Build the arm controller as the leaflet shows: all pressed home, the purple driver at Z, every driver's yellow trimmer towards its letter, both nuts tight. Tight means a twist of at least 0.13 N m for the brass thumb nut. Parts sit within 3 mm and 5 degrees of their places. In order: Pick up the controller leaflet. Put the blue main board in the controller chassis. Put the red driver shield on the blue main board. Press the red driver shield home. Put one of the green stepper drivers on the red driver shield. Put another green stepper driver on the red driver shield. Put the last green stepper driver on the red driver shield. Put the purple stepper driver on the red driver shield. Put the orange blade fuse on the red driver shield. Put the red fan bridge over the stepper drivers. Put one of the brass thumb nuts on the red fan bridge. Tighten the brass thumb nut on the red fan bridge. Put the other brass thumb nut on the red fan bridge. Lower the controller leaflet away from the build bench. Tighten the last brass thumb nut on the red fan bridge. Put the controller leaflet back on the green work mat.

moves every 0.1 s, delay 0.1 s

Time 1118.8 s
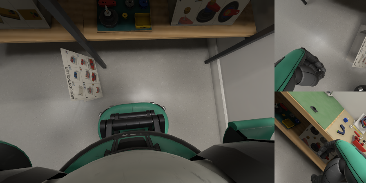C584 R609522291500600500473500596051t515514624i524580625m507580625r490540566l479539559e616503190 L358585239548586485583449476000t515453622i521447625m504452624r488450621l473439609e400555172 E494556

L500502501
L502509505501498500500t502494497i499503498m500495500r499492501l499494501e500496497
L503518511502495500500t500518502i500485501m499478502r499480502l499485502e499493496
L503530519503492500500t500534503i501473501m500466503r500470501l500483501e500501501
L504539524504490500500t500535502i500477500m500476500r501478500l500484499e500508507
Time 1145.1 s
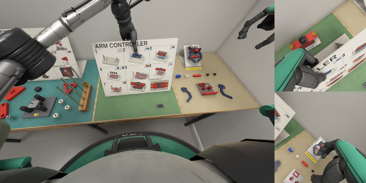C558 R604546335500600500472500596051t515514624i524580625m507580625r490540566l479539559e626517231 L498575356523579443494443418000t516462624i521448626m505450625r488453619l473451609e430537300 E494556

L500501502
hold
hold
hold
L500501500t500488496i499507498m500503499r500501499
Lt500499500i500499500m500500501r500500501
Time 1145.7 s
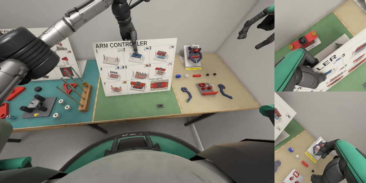C558 R604546335500600500472500596051t515514624i524580625m507580625r490540566l479539559e626517232 L498575357523578442494442419000t516463625i521448626m505450625r488453619l473451609e431537300 E494556

Lt500501500m500499500r500499500l500499500
L500501500t500501500i500498500m500498500r500498500l500498500
Lt500501499i500498500m500497499r500497500l500497500
Lt500502499i500497500m500497500r500497500l500496500
Lt500507499i500490500m500490500r500491501l498488500
Lt499513500i500485500m500486500r500486501l499484500
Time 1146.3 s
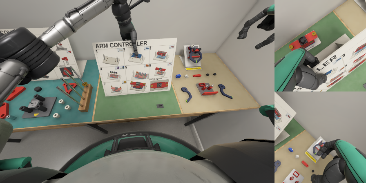C558 R604546335500600500472500596051t515514624i524580625m507580625r490540566l479539559e626517232 L498576357523578442494442419006t516466624i521445626m505446625r488449620l473447609e431537300 E494556

Lt499515500i500483499m500483500r500482502l500481500
Lt500516500i500483499m500482500r500481501l500482500
Lt500515500i500484500m500483500r500481501l500485500
Lt500509500r499486500l501491500
Lt500503500
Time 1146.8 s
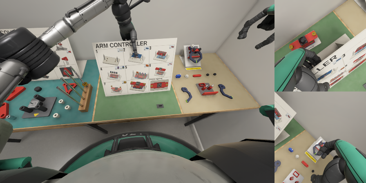C558 R604546335500600500472500596051t515514624i524580625m507580625r490540566l479539559e626517232 L498576357523578442494442419055t515489624i521419625m504419625r488421622l472419609e431537300 E494556

Lr500497500l500496500
Ll499496500
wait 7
L500497501
L499491505
L499484509
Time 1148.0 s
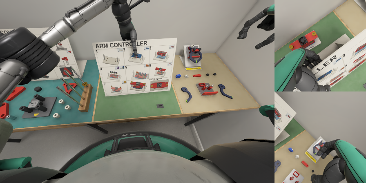C558 R604546335500600500472500596051t515514624i524580625m507580625r490540566l479539559e626517232 L498575357523578442494442419059t515490624i521416626m504416625r488416622l472413609e432536300 E494556

L499478512
L499474513
L499472514
L499469513
L499466511
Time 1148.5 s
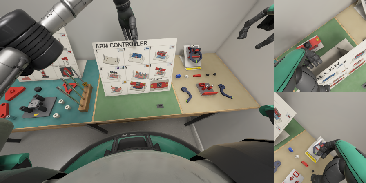C558 R604546335500600500472500596051t515514624i524580625m507580625r490540566l479539559e626517232 L498562364523578442494441419059t515490624i521416626m504416625r488416622l472413609e442527302 E494556

L500462505e520469497
Re500501500 L502456497e510466495
L501459493e506471494
L500470494e506478494
L500483497
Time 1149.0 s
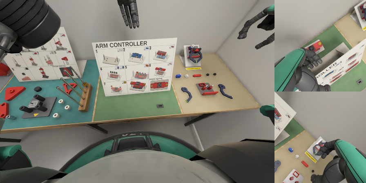C558 R604546335500600500472500596051t515514624i524580625m507580625r490540566l479539559e626517232 L498541365523578442494442419059t515490624i521416626m504416625r488416622l472413609e449511299 E494556

L500493499
hold
hold
hold
hold
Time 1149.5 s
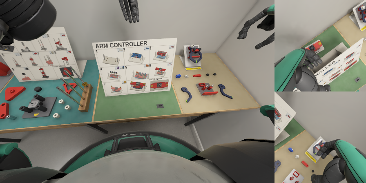C558 R604546335500600500472500596051t515514624i524580625m507580625r490540566l479539559e626517232 L498538364523578442494442419059t515490624i521416626m504416625r488416622l472413609e450510299 E494556

hold
hold
hold
hold
hold
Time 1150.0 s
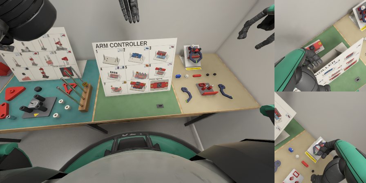C558 R604546335500600500472500596051t515514624i524580625m507580625r490540566l479539559e626517232 L498538364523578442494442419059t515490624i521416626m504416625r488416622l472413609e450510299 E494556

hold
hold
hold
hold
hold
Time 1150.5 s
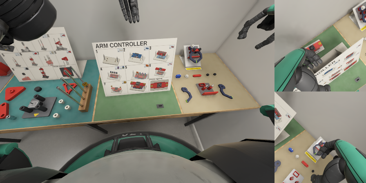C558 R604546335500600500472500596051t515514624i524580625m507580625r490540566l479539559e626517232 L498538364523578442494442419059t515490624i521416626m504416625r488416622l472413609e450510299 E494556

done
